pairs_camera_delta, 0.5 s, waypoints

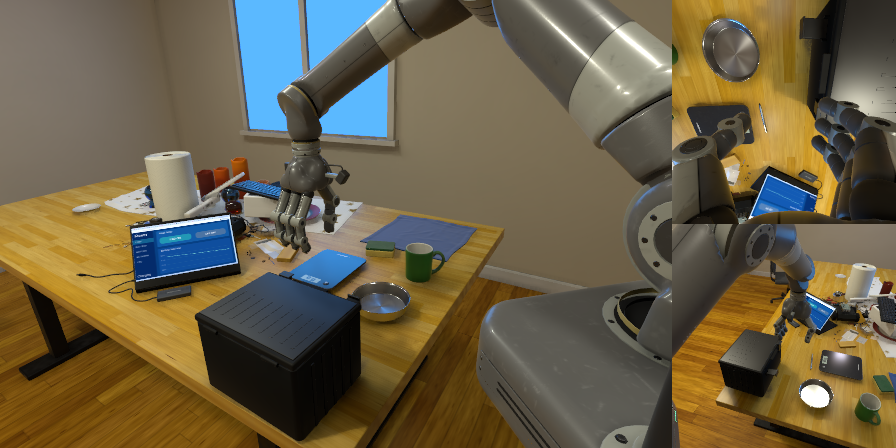R -53 18 869, 4 93 36, -63 31 -71, 88, tips 0 -57 176, 30 54 178, 0 54 178, -30 54 178. Camera 585, -4 -93 -37

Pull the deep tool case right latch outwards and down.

position x=-26 y=+25 z=+8 rotation rx=+0.1 ry=-3.0 rz=-1.0 grip=-11 thumb thumb_x=+0 thumb_y=+6 thumb_z=-1 index index_x=+0 index_y=-5 index_z=+0 middle middle_x=+0 middle_y=-5 middle_z=+0 ring ring_x=+0 ring_y=-5 ring_z=+0
